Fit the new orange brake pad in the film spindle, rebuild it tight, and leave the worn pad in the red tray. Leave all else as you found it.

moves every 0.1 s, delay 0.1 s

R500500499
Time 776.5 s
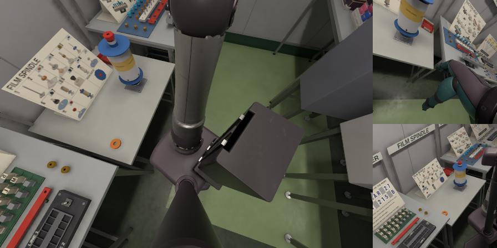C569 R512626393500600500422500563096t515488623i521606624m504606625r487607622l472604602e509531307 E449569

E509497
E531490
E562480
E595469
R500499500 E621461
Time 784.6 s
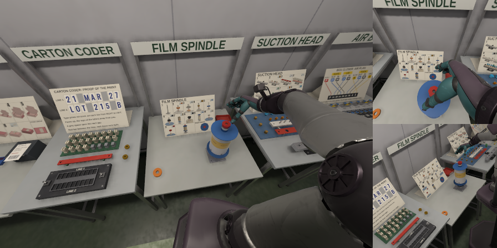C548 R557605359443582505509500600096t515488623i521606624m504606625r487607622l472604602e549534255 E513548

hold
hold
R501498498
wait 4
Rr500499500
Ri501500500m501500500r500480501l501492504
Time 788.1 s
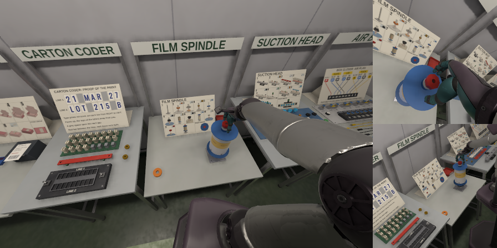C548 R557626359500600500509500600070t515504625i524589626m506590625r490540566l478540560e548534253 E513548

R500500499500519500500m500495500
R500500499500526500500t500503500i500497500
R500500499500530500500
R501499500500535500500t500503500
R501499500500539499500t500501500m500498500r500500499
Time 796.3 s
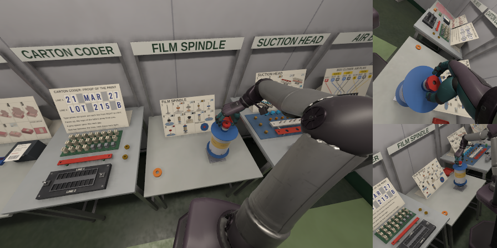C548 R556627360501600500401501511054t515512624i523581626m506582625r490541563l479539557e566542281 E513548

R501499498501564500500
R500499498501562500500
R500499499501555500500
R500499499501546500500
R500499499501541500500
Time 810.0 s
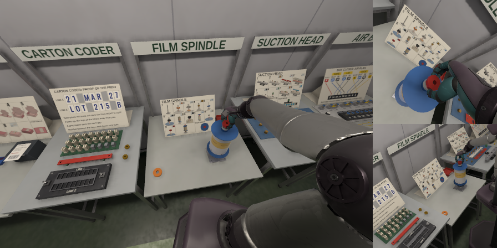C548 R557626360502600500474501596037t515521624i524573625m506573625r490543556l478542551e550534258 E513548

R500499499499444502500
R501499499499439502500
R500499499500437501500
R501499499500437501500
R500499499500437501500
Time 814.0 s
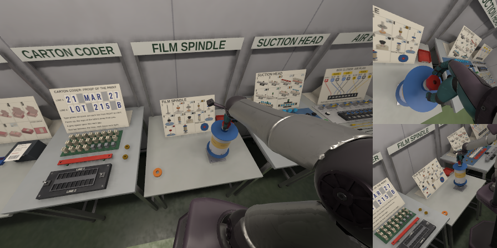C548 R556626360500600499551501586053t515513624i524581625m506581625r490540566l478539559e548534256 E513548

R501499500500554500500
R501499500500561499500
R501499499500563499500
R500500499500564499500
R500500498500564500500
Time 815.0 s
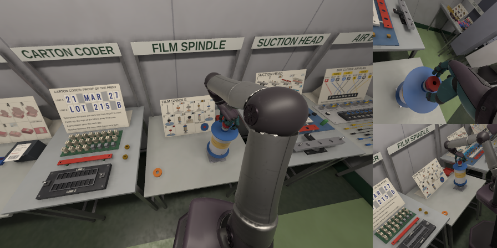C548 R557626360501600501562500422053t515513624i524581625m506581625r490540566l478539559e545547296 E513548

R500500499499521501500
hold
hold
hold
hold
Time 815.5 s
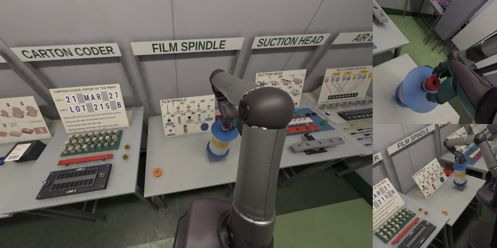C548 R557626360500600500547500412053t515513624i524581625m506581625r490540566l478539559e545549299 E513548

hold
R501499498501499500500t500512500i500488500m500488500
hold
R501499499500498500500t500504500i500496500m500496500
R501500499500495501500t500509498i499498499m500498498r500500499l501500499
R500500499500478501500t502523494i499492498m500492496r500500497l501500498e502494490
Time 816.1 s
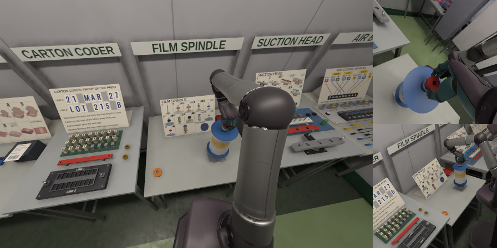C548 R557626360500600500548500412041t515518625i524574626m506574626r490540566l478539559e545549299 E513548

R501499499500459500500t503535489i498484496m500485494l501500497
R501499498500445500500t502533489r500500497
R501499498500439500500t502534489i498482496m499482495r500500497l500500498
R501499498501437500500l500500498
R501498498501437499500r500500497l500501498
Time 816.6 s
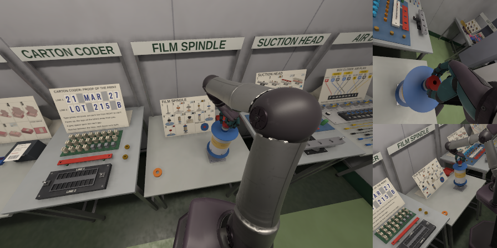C548 R557626360499600500593501464037t516521624i523573625m506573625r490540562l479539556e545543289 E513548

R501499498501437499500i499484496m500484495l501501498
R501499498500437499500t501532489i499485496m501486495r500501497l500501498
R501499498500437500500t500530491i499486497m501487496l500501498
R501499498500438500500t500529492i499487497r500501498l500501498
R501499498501446500500t500527492m500488496r500501498
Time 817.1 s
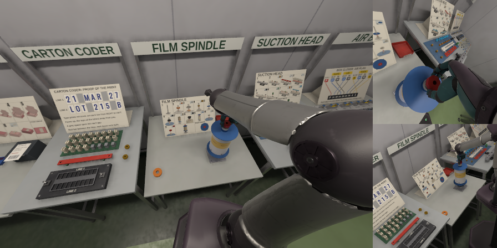C548 R557626360500600499582501557037t516520624i524572625m506573625r490541558l478541552e548535266 E513548

R501499498501455500500i499488497l500501499
R501499498501462500500t499525493r500501499
R501499499501466501500r500502499
R501499499501468501500t500526493i498487497m499486496
R501499499501469501500t501527492
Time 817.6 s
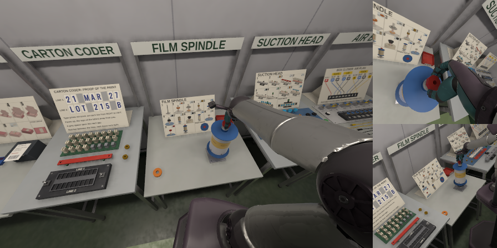C548 R556626360500600499529501596037t515521624i524573625m507574625r490542556l478542551e548534254 E513548

R501499499500470500500
R502499499500469500500i498486497
R502499499500466501500t501528492
R501499499501463501500e515502515
R501499500501460501500
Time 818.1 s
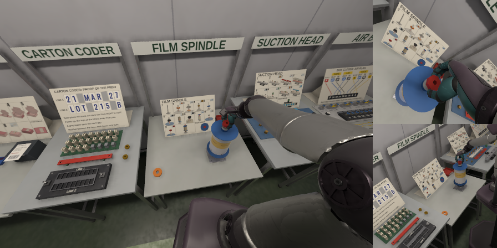C548 R557626360501600499480501598037t515521624i524573625m506574625r490543556l478542551e550534256 E513548

R501499500500452501500
R501499500500444501500
R501499500500439502500
R501499500500437502500
R501499500499437501500
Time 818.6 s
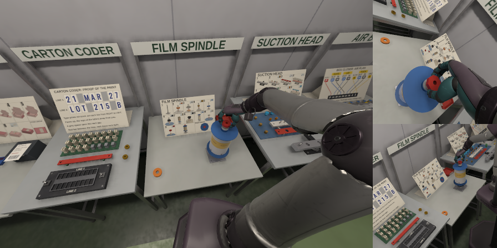C548 R556626360501600501415501553037t515521624i523573625m506573625r490543556l478542551e561537268 E513548

R501499500499437501500
R500499499499437500500
R500499499499437500500
R500499499499437500500
R500499499499440500500
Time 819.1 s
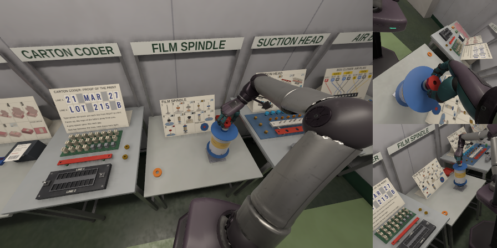C548 R556626360501600501409501459037t515521624i523573625m506573625r490543556l478542551e574548288 E513548

R500499499499458500500
hold
R500499499
hold
hold
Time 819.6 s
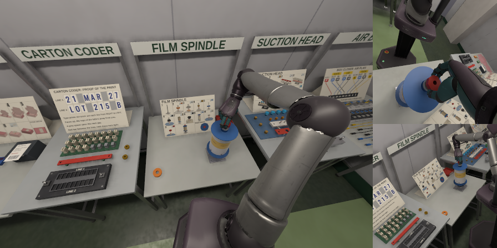C548 R557626360500600500437500422037t515521624i523573625m506573625r490543556l478542551e575554298 E513548

Rt500514497i499493499m500493498
R500499499500501500500t500499500i500499500m500499500
R500499499500502500500t500498500i500502500m500502500
R500499499500505500500t500496500i500504500m500504500
R500500499500522500500t500493500i500508500m500508500r500499502l500499501
R500500499500541500500i500507500r500497503l501498505
R501499498501555500500t500496500i500504500m500503500r500498506l500499503
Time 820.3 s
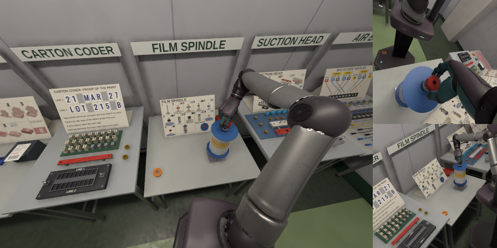C548 R556626360500600500430500429047t515516624i524577626m506578625r490543556l478542551e575553297 E513548

R501499498501561500500t500499500r500499504l501498505
R501499498501563501500t500501500i500499500l500499504
R500499499500563501500r500500502
R501499499500563501500
R501499499501564500500r500500502l500500501
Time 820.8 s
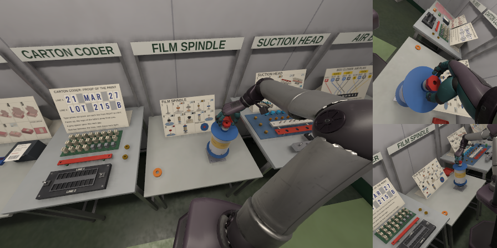C548 R556626360501600499402501521053t515513624i524581626m506581625r490541562l478539558e568540276 E513548

R500499499501564500500r500500502
R500499498501562500500l501500501
R500499498501555500500r500500502
R501499499501547500500
R501500499501542499500
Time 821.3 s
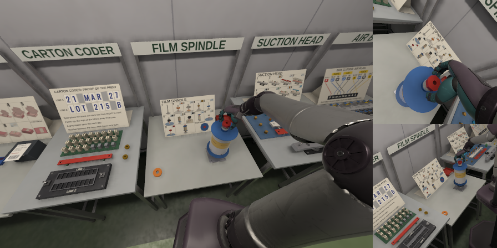C548 R557626360500600499459501591053t515513624i524581626m506581625r490540565l479539559e553534259 E513548

R501500499500538499500
R499499499501534499500
R499498499501531500500
R499499499501530500500
R500499500500532500500
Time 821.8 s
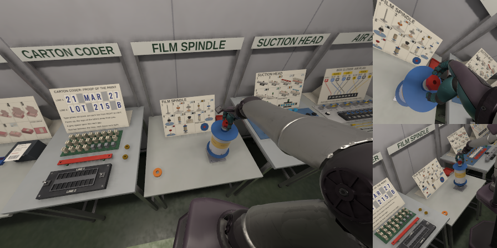C548 R557626360500600499508501600053t515513624i524581626m506581625r490540566l479539560e549534254 E513548

R501499500500534500500
R501499500501535500500
R502499500501538499500
R501499500500546499500
R501499500500555499500
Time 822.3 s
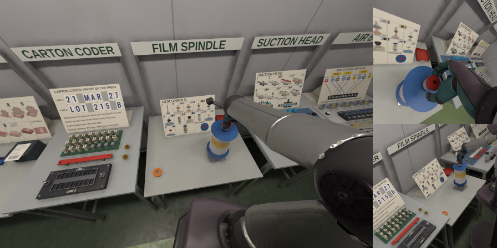C548 R557626360500600499562501578053t515513624i524581626m506581625r490540566l479539560e549534259 E513548

R501499500500561500500
R501499500500563499500e493512553
R501500499500563500500
R500500498499563500500
R500500498499564500500
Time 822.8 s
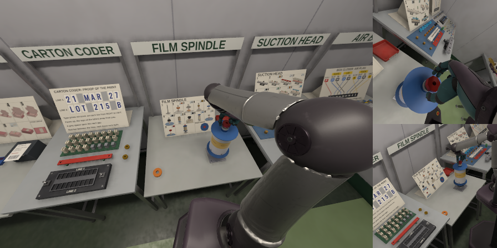C548 R557626360500600500600500506053t515513624i524581626m506581625r490540566l479539560e547538276 E513548

R500500498499564500500
R500501498499563501500
R500501498499558501500
R500500498499539501500
hold
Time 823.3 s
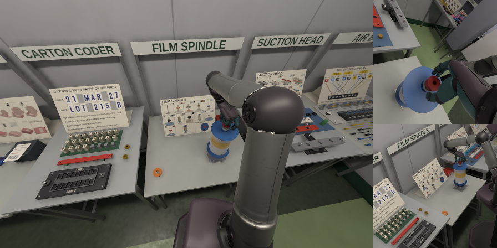C548 R557626360501600500561500421053t515513624i524581626m506581625r490540566l479539560e545547296 E513548

R500499498500506501500
hold
R501500499
Rt500507500i500493500m501493500
R501500499500499501500t500512500i500488500m501488500
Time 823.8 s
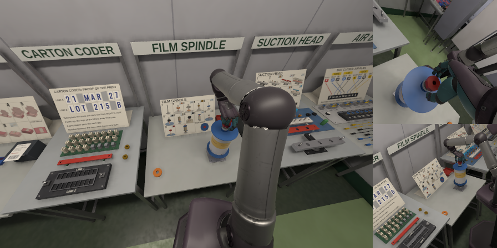C548 R557626360500600500547500412053t515513624i524581626m506581625r490540566l479539560e545549299 E513548

R501499499500498501500m500489500
R501499499500498500500t501508499i500497499m500498499r500500499l500500499
R501500499500493500500t502521495i499492498m499493497r500500497l500500497
R500500499500476500500t503534489i498486496m499487494
R501499498501458500500t503534489i498484496m500486495r500500497e500486477
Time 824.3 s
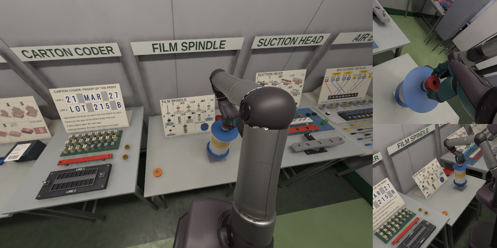C548 R557626360500600500550500413039t515519625i524574625m506574625r491540564l479539558e545549299 E513548

R501499498501444500500t503535488i498480495m500482494r499500497l501500498
R502499498500439500500t501527492i499484496m500487496l501501498
R501499499500437499500t501528491m500487496r500500497l501501498
R501499499500437499500t501531490i498484496m500486496r500501497l500500498
R501498499500437500500t502533489i498484496l500500498
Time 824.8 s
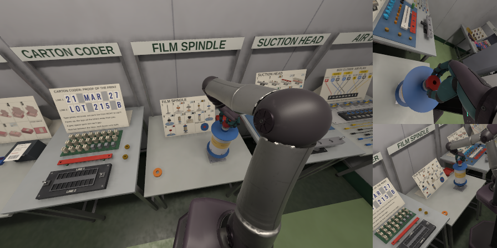C548 R557626360499600500597501476038t515520624i524573625m506573625r490540560l479540555e546541284 E513548

R501498499500437500500t503532490r500501497l500500498
R501499499501437500500t503531491l500501498
R501499498501439500500r500501498
R501499498501448500500
R500499499501457500500t502529492i498485497m500487496r499502499l500501499
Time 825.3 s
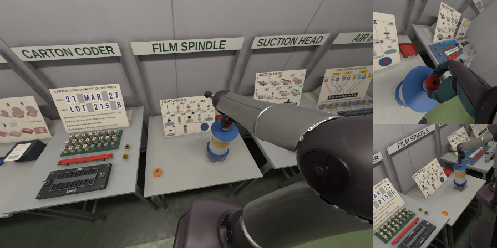C548 R557626360500600499574501567037t515520624i524573625m506573625r490542556l478541552e548534261 E513548

R500499499501463501500t501528492
R501499499500466501500m500488496
R501499499500468501500t501527492i499485497
R501499499500469500500
R501499499501469501500
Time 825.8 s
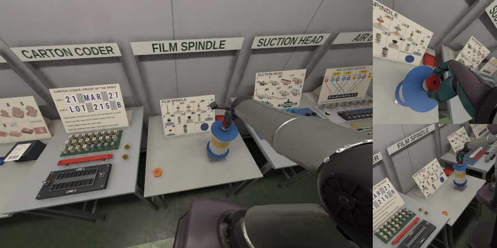C548 R556626360500600499522501597038t515521624i523574625m506573625r490543556l478542551e548534254 E513548

R501499499500468501500
R500499499500465501500
R500499500500462501500e516502517
R500499499500458501500
R500499499500450501500
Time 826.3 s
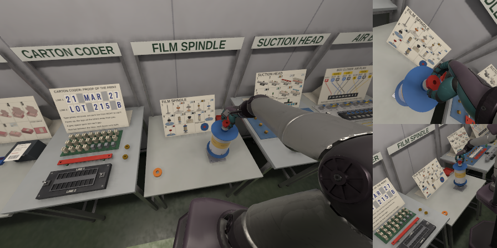C548 R557626360502600499471501596038t515521624i524573626m506573625r490543556l478542551e551534257 E513548

R500499499500443501500
R500499499500438502500
R500499499499437501500
R500499499499437501500
R500499499499437500500
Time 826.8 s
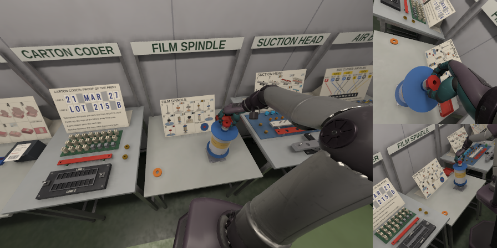C548 R556626360501600500408501540038t515520624i524573626m506573625r490543556l478542551e565539273 E513548

R500499499500437500500
R500499498500437500500t500524494i498487497m500489497
R500499498499437500500t501526492i498485496m500488496
R500499499499444500500t501526493i498486497
R500499499499464500500
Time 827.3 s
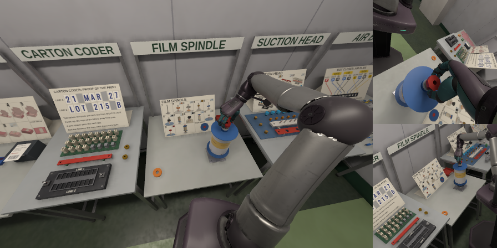C548 R556625360500600501416501445038t514520624i523573625m506573625r490543556l478542551e575550293 E513548

R500499499500483500500t502529492i499485497m500487496
hold
Rt502521495i499489497m500491497
Ri498489498
Rt502520496
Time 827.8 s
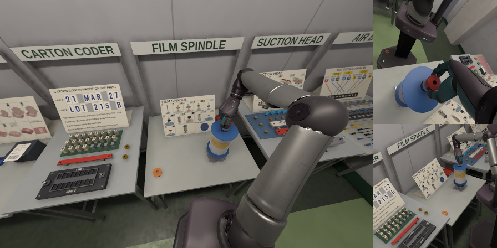C548 R556625360499600500438500421038t513520624i524573626m506573625r490543556l478542551e575554298 E513548

Rt502521495m500490497
R500492498
R500484498t503522494
R494481493
R485485486t503523494i498488497
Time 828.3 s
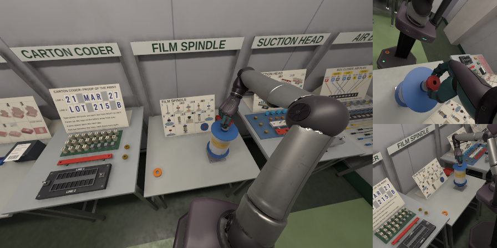C548 R556623360500600500438500421038t514520624i524573626m506573625r490543556l478542551e574553298 E513548

R473496475t502524494i498487497m500489497
R463507467
R457517462t502525494i499486497m500488497
R456524461t503529492i499484496m500487496
R457530463t503532490i498483495m500485495
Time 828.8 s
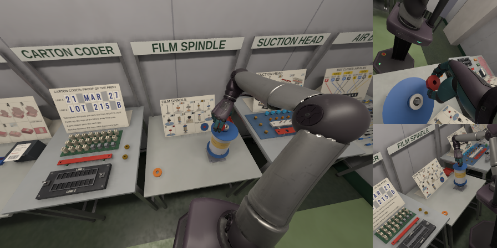C548 R544623349500600501438500421038t514520624i524573626m506573625r490543556l478542551e570547290 E513548

R458534465500501500500t504533490i498482495
R461539468t504532490i497483495m499485495
R463543471i498483496
R467548476500501501500i498484496m499486496
R470552480t503531491m500487496
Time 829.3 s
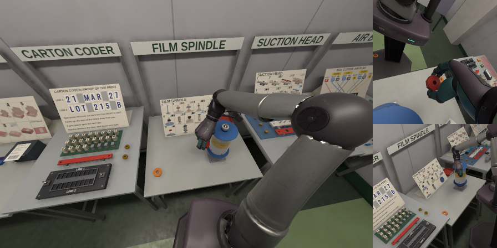C548 R525639335501600500438501422037t515520624i524573625m506572625r490543556l478542551e565544287 E513548

R474555485500502501500
R476557489t503529492i498485496
R476558494t503528492m500488496
R474557498
R470556502
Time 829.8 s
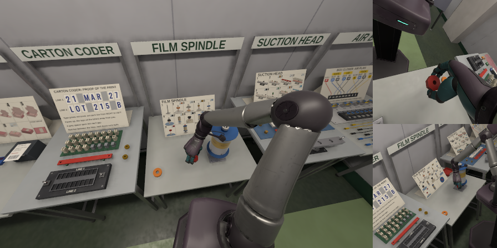C548 R513665329500600500436500423038t515520624i524573625m507573625r490543556l478542551e564552301 E513548

R467554505501499500500t503527493i498486497
R470554506
R477557505501499500500
R486554502e484541531
R494548500e488536524
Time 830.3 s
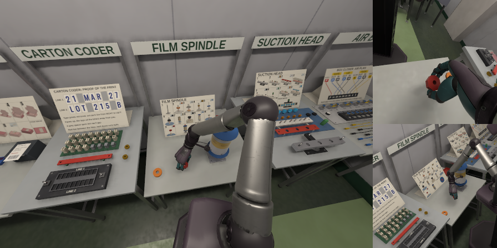C548 R499690331501600500437500422038t515520624i524573625m507573625r490543556l478542551e558571321 E513548

R498535499
R500522499
R500510500
R501504499t502523494i498488497m500490497
Rt502520496i498489498m500492498
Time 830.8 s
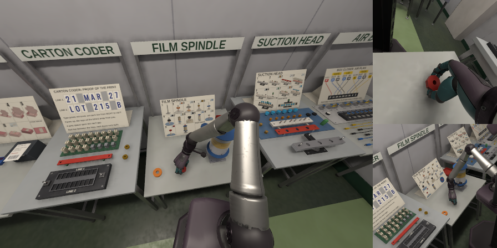C548 R497706331500600500437500422038t515520624i524573625m507573625r490543556l478542551e554582328 E513548

hold
Rt502521495
Rt502520496i499490498
Rt501509499i499495499m500496499
R500498499t500499500i500501500m500501500
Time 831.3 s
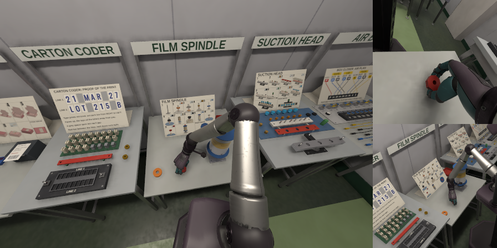C548 R498706331500600500437500422038t515520624i524573626m507573625r490543556l478542551e555582328 E513548

Rt500497500i500503500m500503500
R500497499t500496500i500505500m500505500
R501491499t500489500i500511500m500511500r500499502l500499501
R501483499t500491500i500509500m500509500r500498506l501498505
R503469500500501500500t500495500i500505500r500499504l500499504
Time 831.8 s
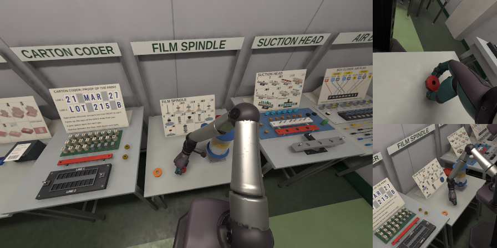C548 R498704331500600500437500422055t515511625i524582626m507581626r490543557l478541551e555580327 E513548

R504456501499502499500r501497504l501498504
R510446503497506497500r500498504l501498503
R515442505495511495500l501499503
R520441507494515494500r500500502e508461467
R524441508494517494500r500500502l500500501e507463465
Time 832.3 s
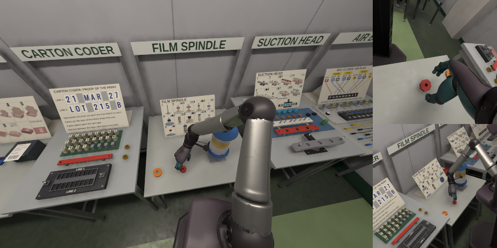C548 R501686332503600498432500427061t515509625i524584626m507585625r490539563l479538557e558568318 E513548

R526442509494518495500l500500502
R527442509494519495500
R526442510494520496500r500501501
R526441510495520497500
R526441510497520499500
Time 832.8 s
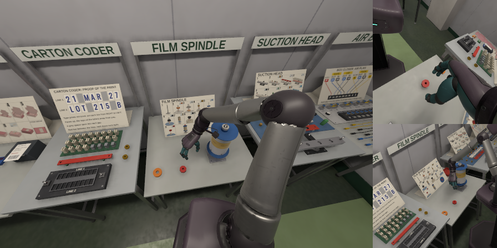C548 R512660336509599487414501449061t515509625i524584626m507585625r490540565l478539560e562552302 E513548

R527442510500519501500
R529444511502519501500
R532446514505519502500
R537451518506518502500
R543457521507517501500
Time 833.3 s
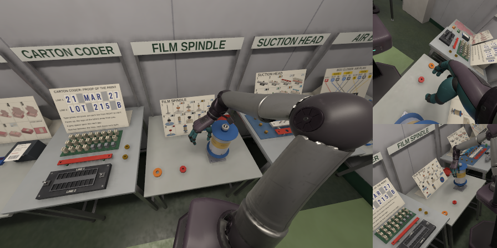C548 R524634342504599485403500476061t515509625i524584626m507585625r490540566l478539560e563542283 E513548

R548466524507515501500
R551474526507514500500
R552485526506513500500
R551495526506512500500
R541509521504509500500
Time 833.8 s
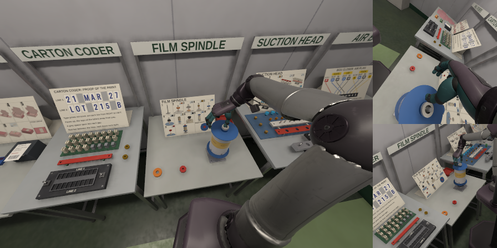C548 R544619353500600496400500500061t515509625i524584626m507585625r490540566l478539560e565540276 E513548

R529521514503506499500
R515530507
R506535502
R501531500
R500523499
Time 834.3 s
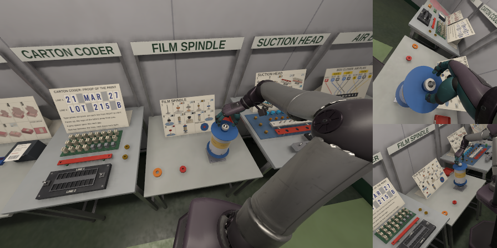C548 R556629360500600500400500509061t515509625i524584626m507585625r490540566l478539560e571543281 E513548

R500513499
hold
hold
hold
Rt500507500i500492500m499492500
Rt500511500i500489500m499488500
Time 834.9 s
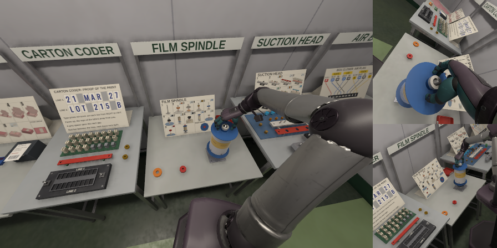C548 R556635360500600500400500509060t515509625i524584626m507585625r490540566l478539560e572545283 E513548

Rt500511500i500488500m500488500
R501501498t500510500i500487500m500488500
Rt500511500i500488500m500490500
Rt500510500i500493500m500495500
Rt500503499i499497499m500498499
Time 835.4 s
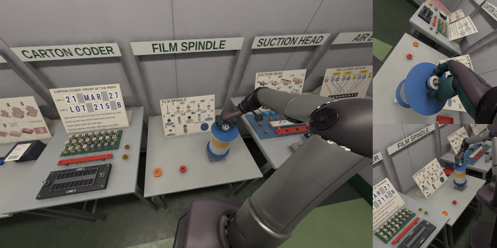C548 R556635360500600500400500509034t515521625i524570626m506570626r490540566l478539560e572545283 E513548

Rt501516495i498491497m500492496r500500498l500501498
R501499498t502527491i498485495m499486494r500500497l501500497
R501489498t503533489i498482495m499484494l501501497
R501477498t503534488i498482495m499483494r500500497l501501497
R500461498t504535487i497481494m500482493r500500497
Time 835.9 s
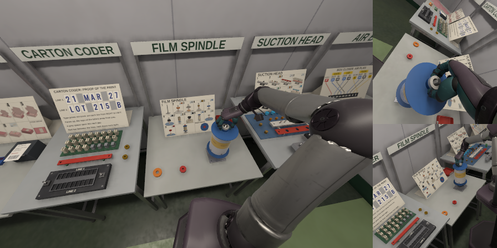C548 R556633360500600500400500509031t515523624i524569625m505569625r490540563l479540557e572544283 E513548

R499454498l500500498
R493456497t504534488r500500497l500500498
R483465494t504533488m500483493l500500498
R467480488t504531489i497482495m500484494r500501497l500501498
R454493484t503530490i498483495l500501498
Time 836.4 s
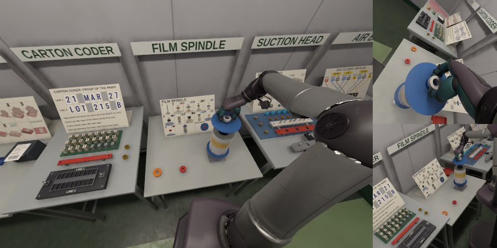C548 R553616359501600500400501509031t515523624i524569626m506568625r490540559l479540554e567541277 E513548

R446507481i498484495m500485494l500501498
R445517481500500501500t503529491r500501499
R448528483500501501500t503528491m500486495
R452536485i497485496r499501499
R458543487501501500500
